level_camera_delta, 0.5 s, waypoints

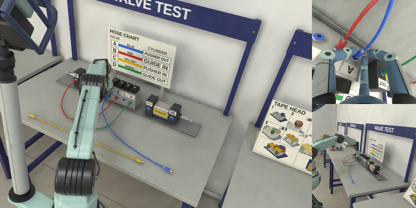R -195 960 1319, 8 96 28, -96 -1 28, 21, tips 0 -27 143, 12 10 145, -11 8 147. Base. Camera 1032, 6 60 80, 99 -11 0

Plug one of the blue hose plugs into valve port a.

R500500500500499500498t500499503i498496501m501499500 B500500500
